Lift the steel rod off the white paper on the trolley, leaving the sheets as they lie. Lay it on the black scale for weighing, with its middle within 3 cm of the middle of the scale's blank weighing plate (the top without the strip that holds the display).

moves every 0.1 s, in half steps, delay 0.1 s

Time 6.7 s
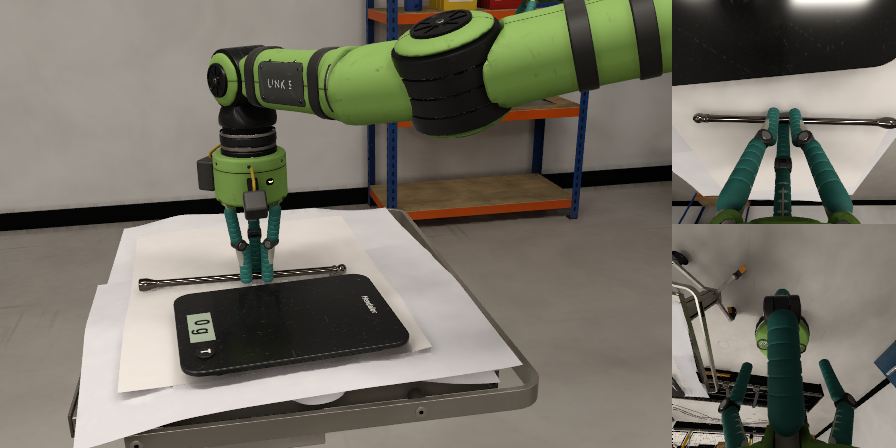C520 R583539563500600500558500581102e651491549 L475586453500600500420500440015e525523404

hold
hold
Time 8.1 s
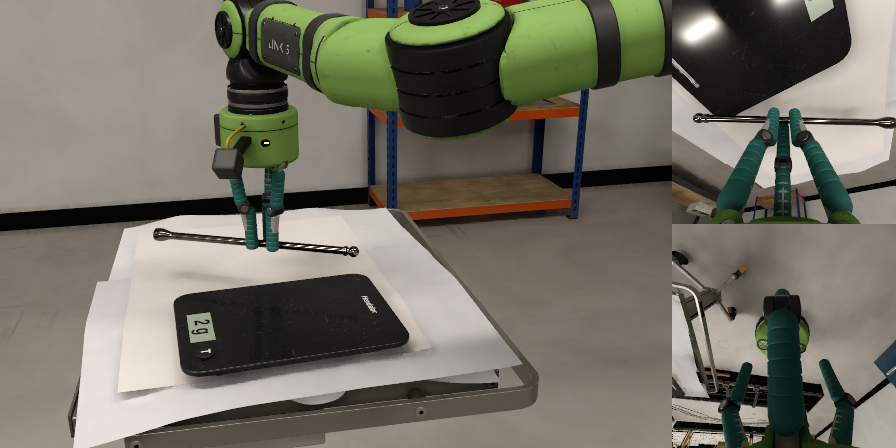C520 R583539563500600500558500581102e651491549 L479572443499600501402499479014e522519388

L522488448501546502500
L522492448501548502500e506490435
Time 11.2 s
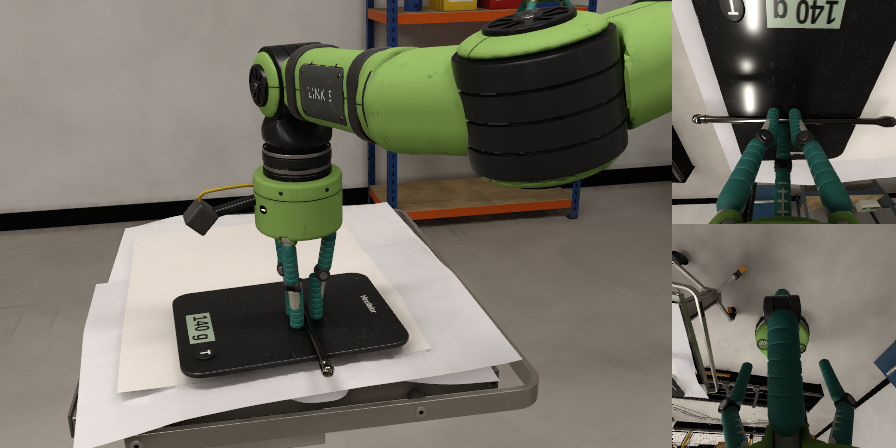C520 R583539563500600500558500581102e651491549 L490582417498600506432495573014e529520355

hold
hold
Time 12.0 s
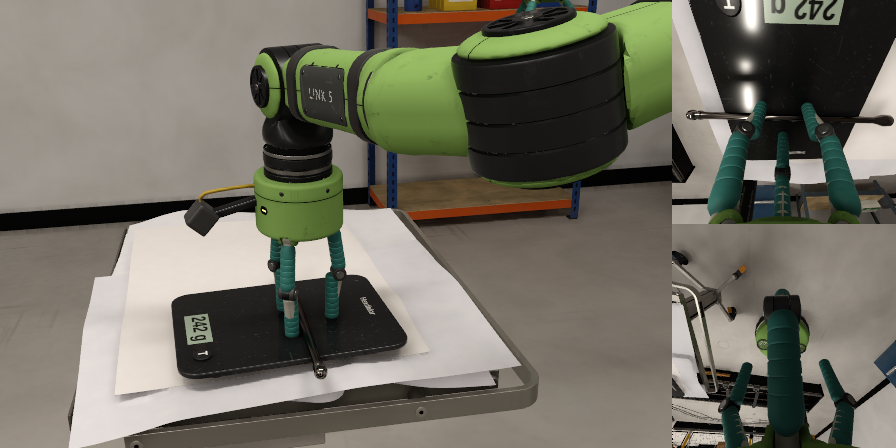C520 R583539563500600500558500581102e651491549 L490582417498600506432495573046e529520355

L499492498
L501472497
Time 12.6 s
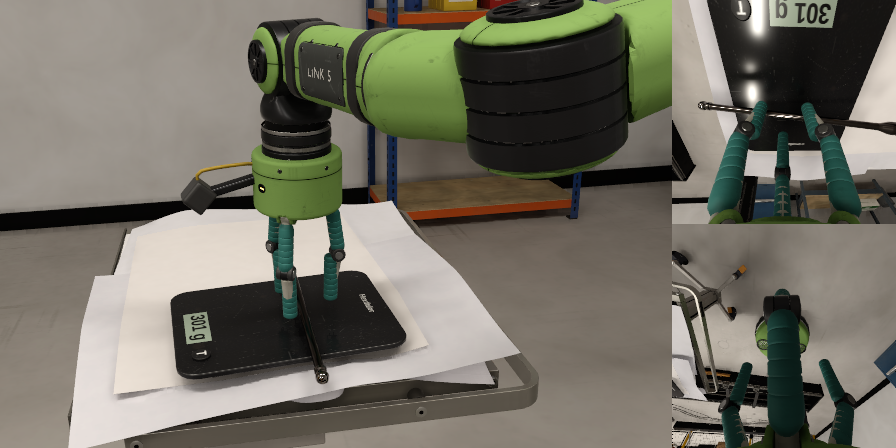C520 R583539563500600500558500581102e651491549 L490575416498600506432495573046e529517354

L501404494e496466498
L501426494
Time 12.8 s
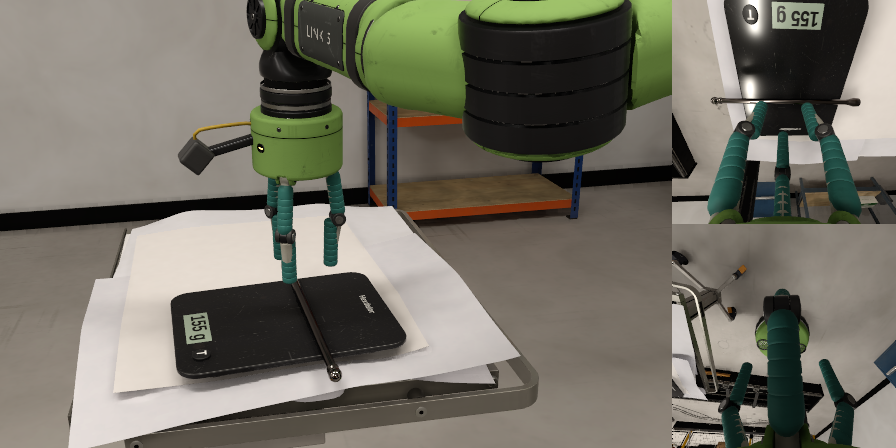C520 R583539563500600500558500581102e651491549 L490565416498600506432494573046e529514354

L501452497
hold
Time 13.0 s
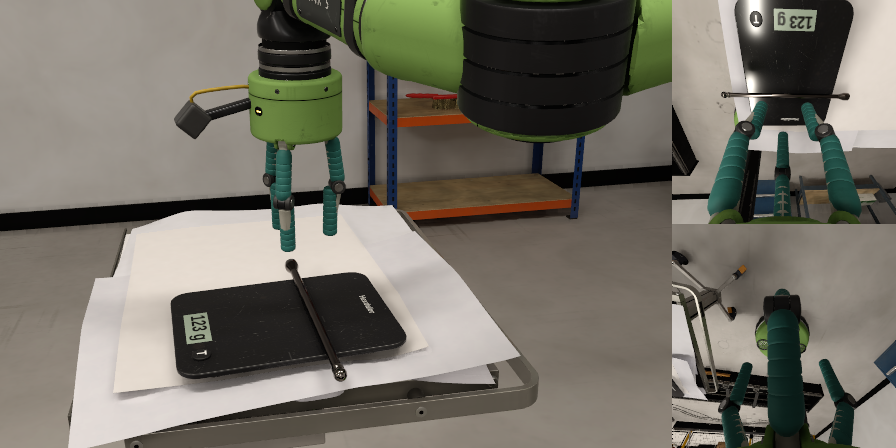C520 R583539563500600500558500581102e651491549 L490558415498600506432494573046e529512354

hold
hold
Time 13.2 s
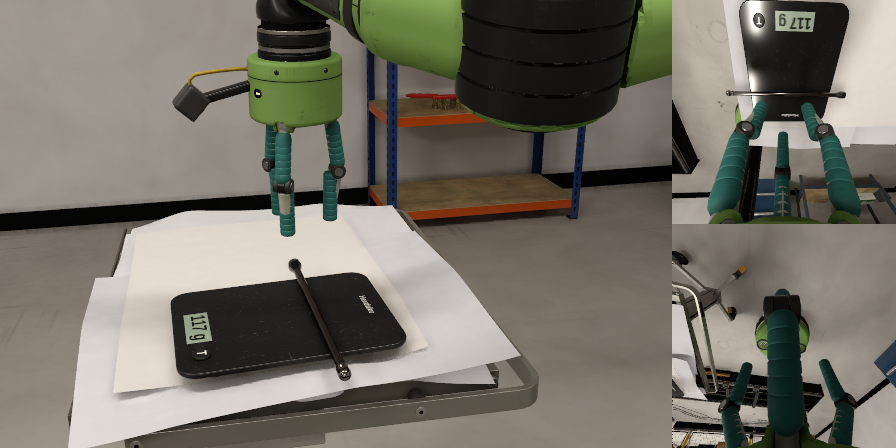C520 R583539563500600500558500582102e651491549 L490555415498600506432495573046e528511354

hold
hold
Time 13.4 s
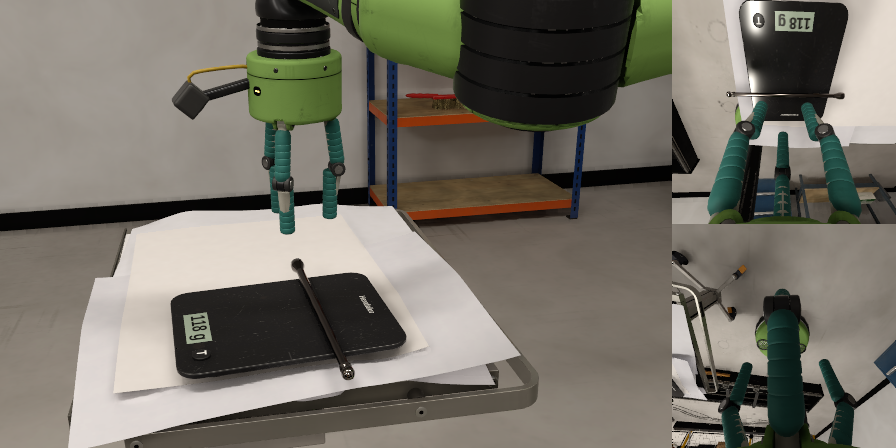C520 R583539563500600500558500582102e651491549 L490555415498600506432495573046e528511354

hold
hold
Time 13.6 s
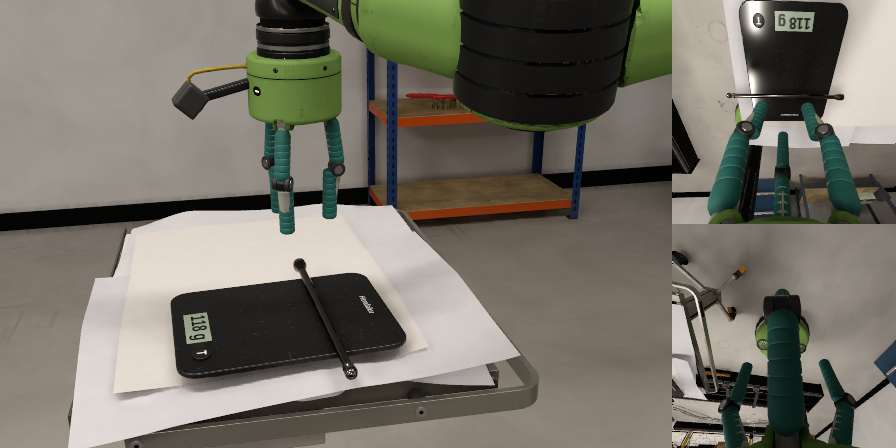C520 R583539563500600500558500582102e651491549 L490555415498600506432495573046e528511354

hold
hold
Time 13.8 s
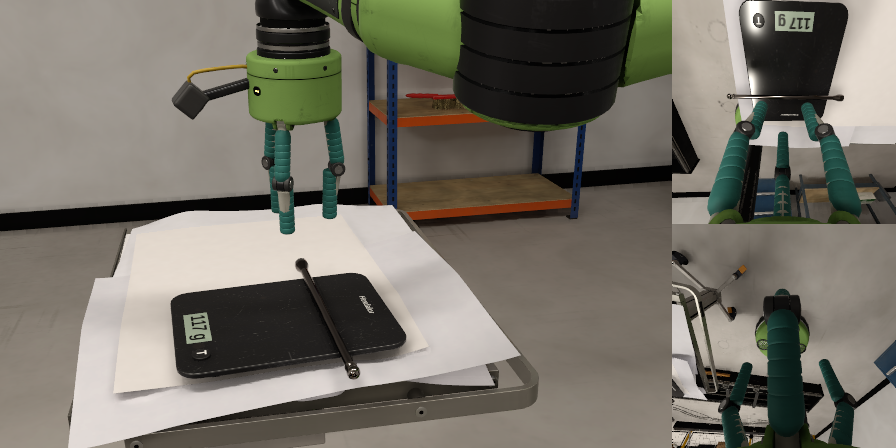C520 R583539563500600500558500582102e651491549 L490555415498600506432495573046e528511354

hold
hold
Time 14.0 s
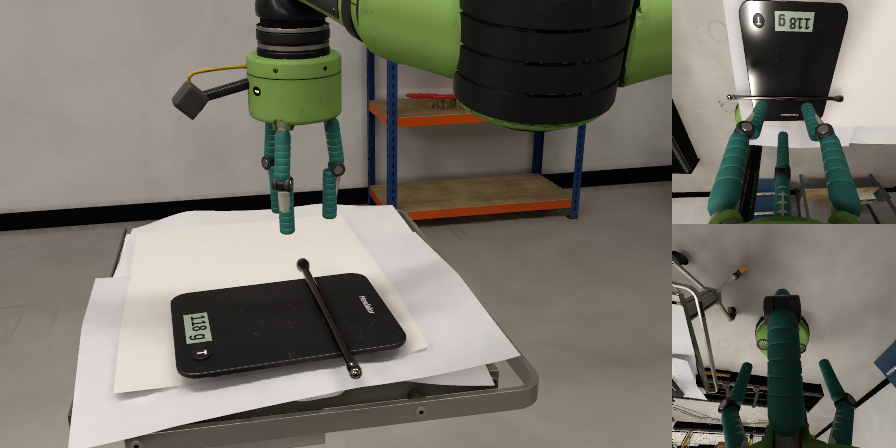C520 R583539563500600500558500582102e651491549 L490555415498600506432495573046e528511354

hold
hold
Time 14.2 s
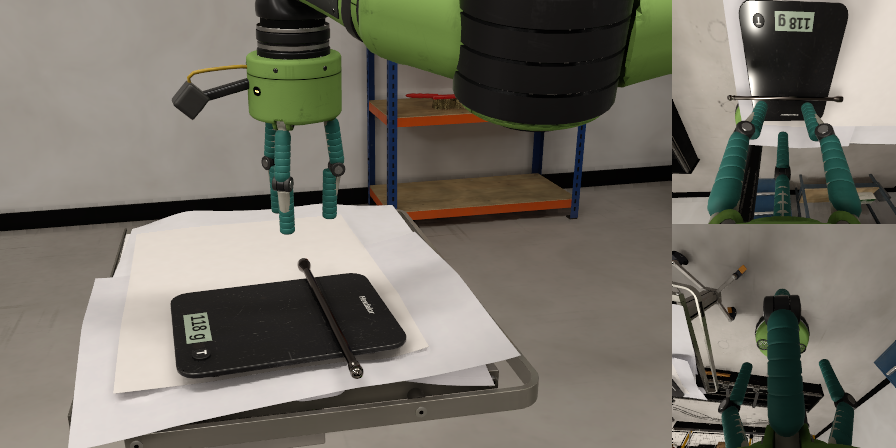C520 R583539563500600500558500581102e651491549 L490555415498600506432495573046e528511354

hold
hold
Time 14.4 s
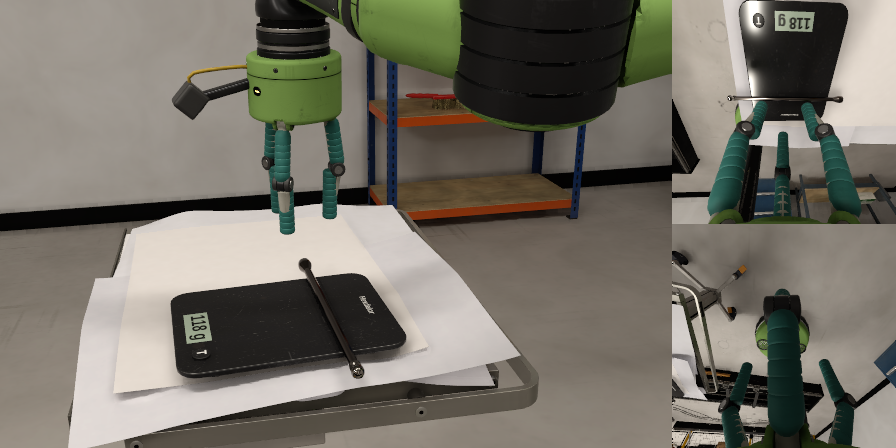C520 R583539563500600500558500581102e651491549 L490555415498600506432495573046e528511354

hold
hold
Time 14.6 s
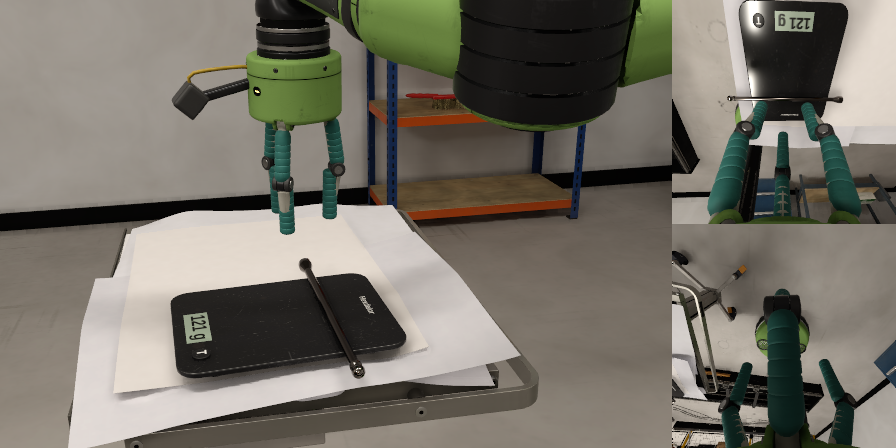C520 R583539563500600500558500581102e651491549 L490555415498600506432495573046e528511354

hold
hold
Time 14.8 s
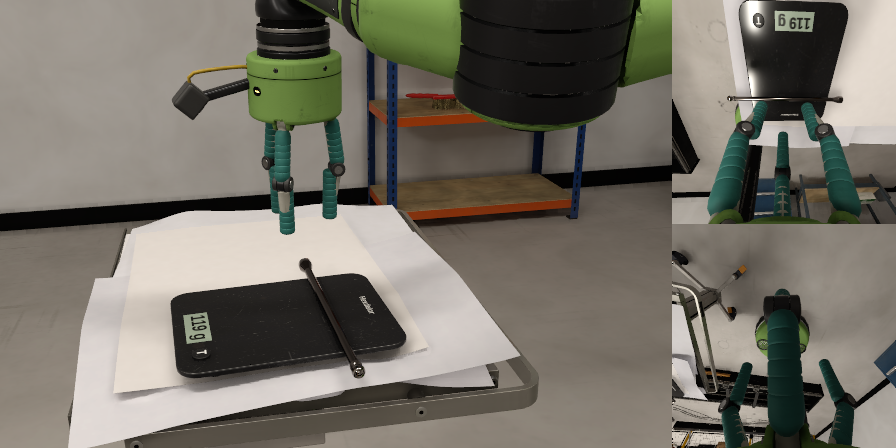C520 R583539563500600500558500581102e651491549 L490555415498600506432495573046e528511354

hold
hold
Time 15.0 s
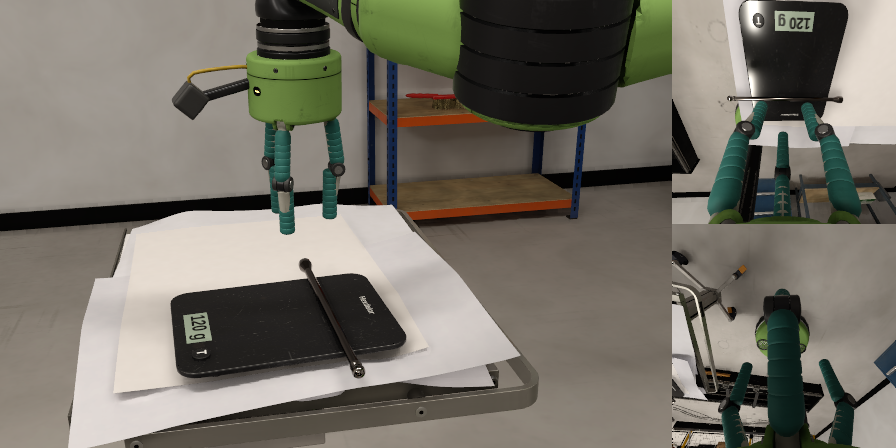C520 R583539563500600500558500581102e651491549 L490555415498600506432495573046e528511354

hold
hold
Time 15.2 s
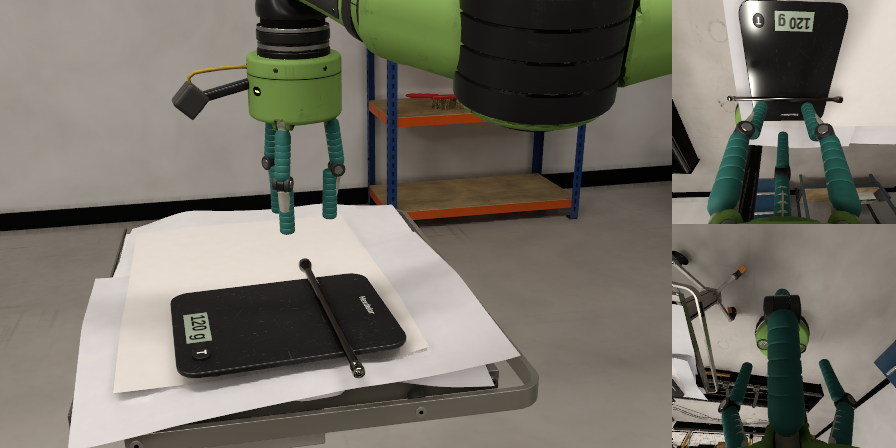C520 R583539563500600500558500581102e651491549 L490555415498600506432495573046e528511354

hold
hold
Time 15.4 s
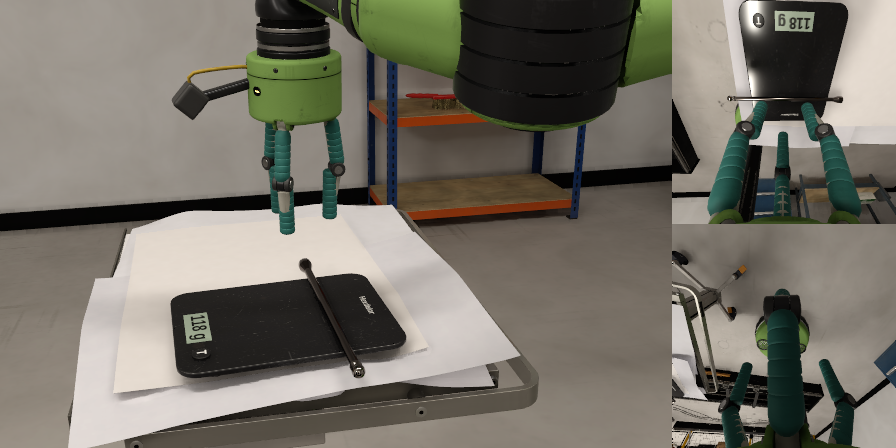C520 R583539563500600500558500581102e651491549 L490555415498600506432495573046e528511354

hold
hold
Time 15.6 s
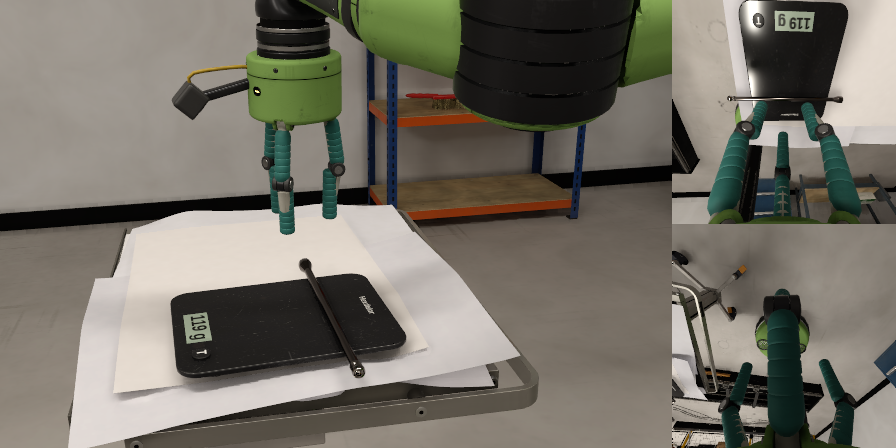C520 R583539563500600500558500581102e651491549 L490555415498600506432495573046e528511354

hold
hold
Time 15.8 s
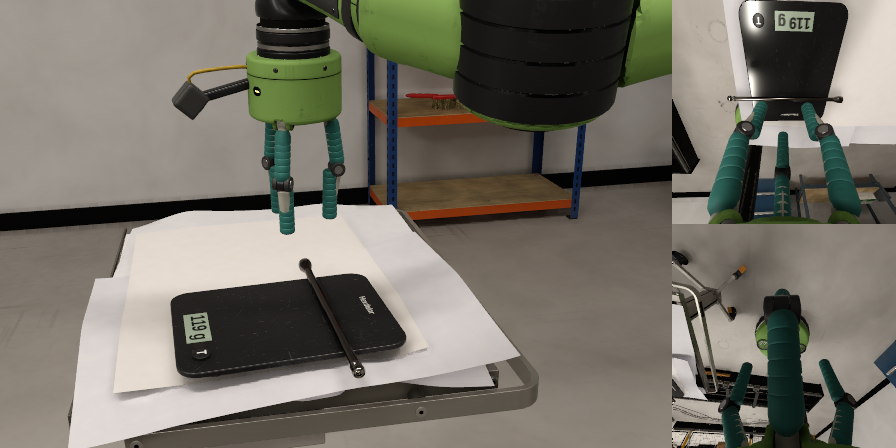C520 R583539563500600500558500581102e651491549 L490555415498600506432495573046e528511354

hold
hold
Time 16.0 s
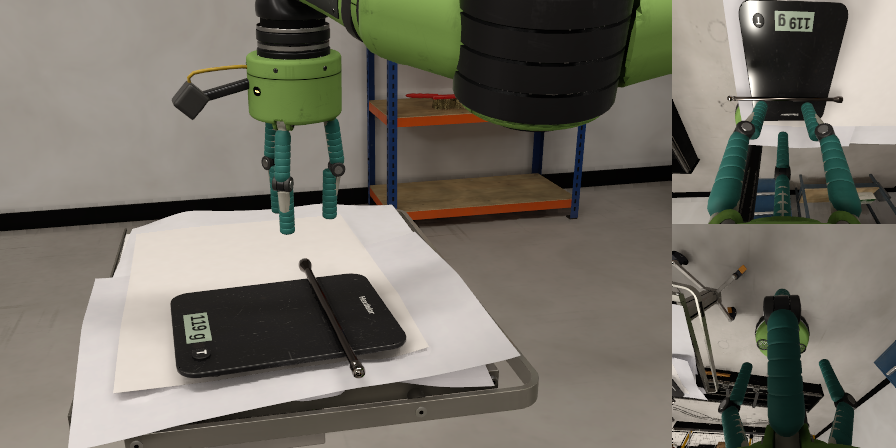C520 R583539563500600500558500581102e651491549 L490555415498600506432495573046e528511354

hold
hold
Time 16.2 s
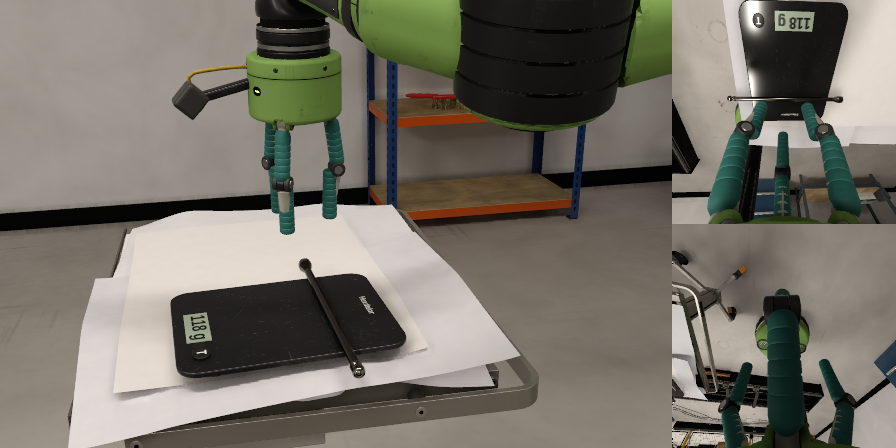C520 R583539563500600500558500581102e651491549 L490555415498600506432495573046e528511354

hold
hold
hold
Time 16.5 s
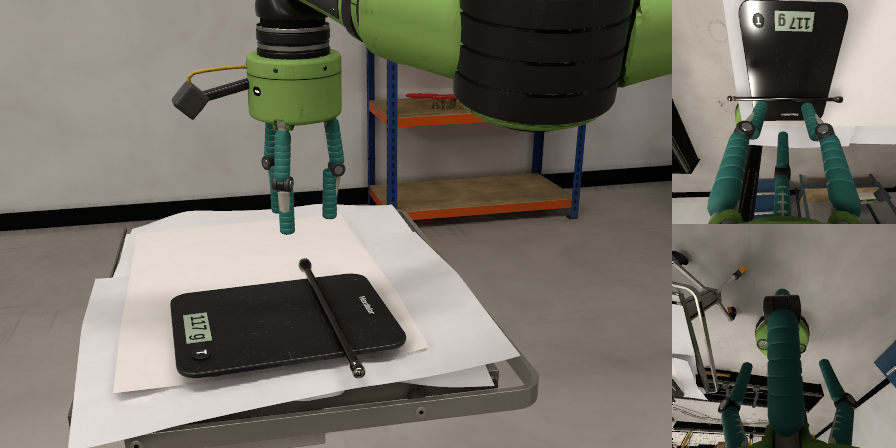C520 R583539563500600500558500582102e651491549 L490555415498600506432495573046e528511354

hold
hold
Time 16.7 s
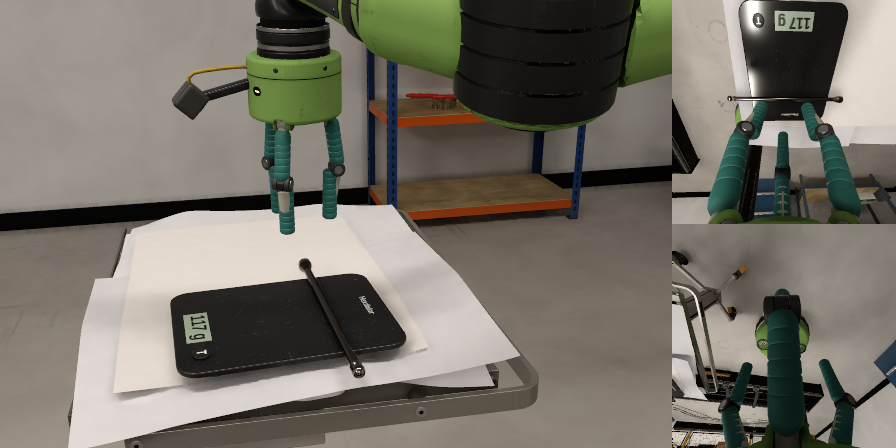C520 R583539563500600500558500582102e651491549 L490555415498600506432495573046e528511354

hold
hold
hold
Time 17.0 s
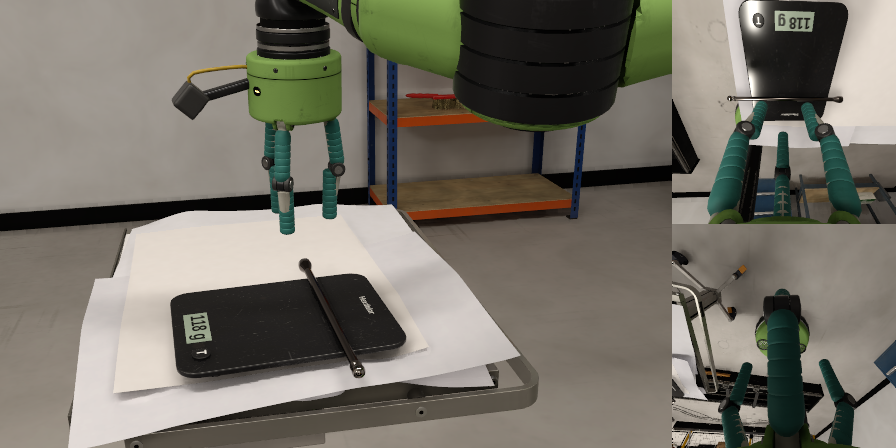C520 R583539563500600500558500582102e651491549 L490555415498600506432495573046e528511354

L513536509499498498500
L525572517
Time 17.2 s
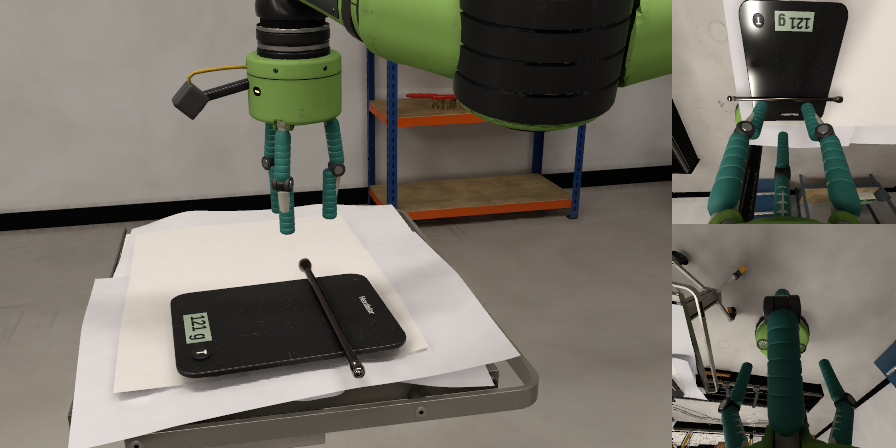C520 R583539563500600500558500582102e651491549 L490555415498600506432495573046e528511354

L531596523
L526592519499498498500
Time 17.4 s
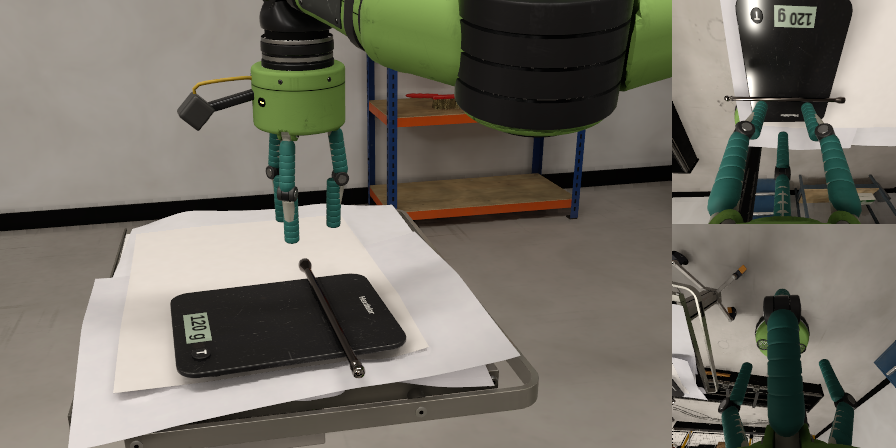C520 R583539563500600500558500581102e651491549 L492560416499600505431495572046e528512354

L518572513
L510550505
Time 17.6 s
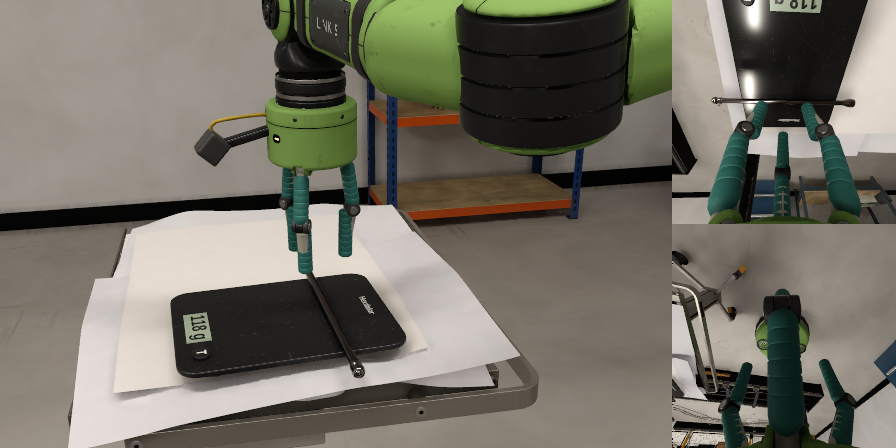C520 R583539563500600500558500582102e651491549 L494568418499600505431496572046e529515354

L506528501
hold
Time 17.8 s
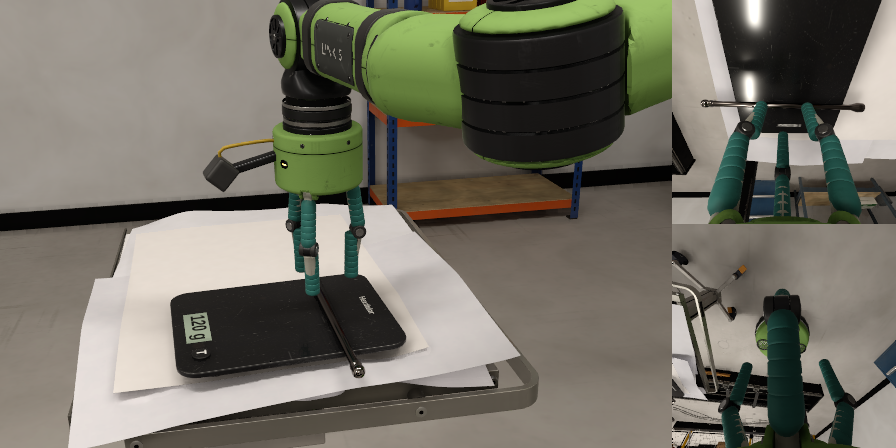C520 R583539563500600500558500582102e651491549 L495573419500600505431496572046e529517355

hold
hold
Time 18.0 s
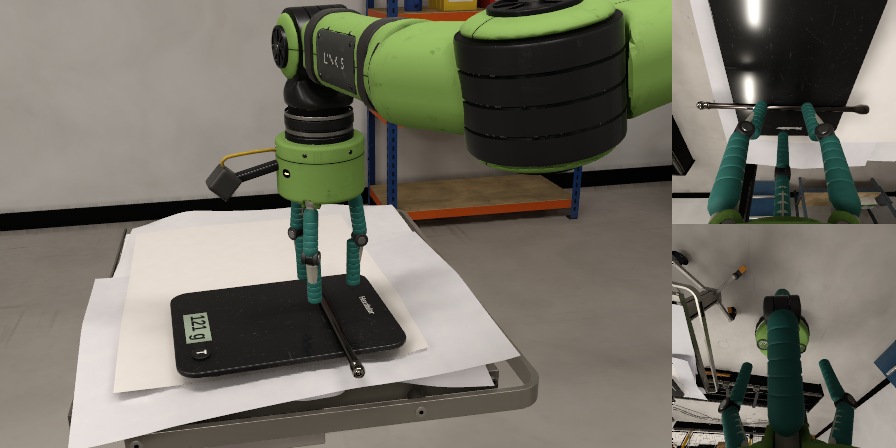C520 R583539563500600500558500582102e651491549 L496574419500600505431496572046e529517355

hold
hold
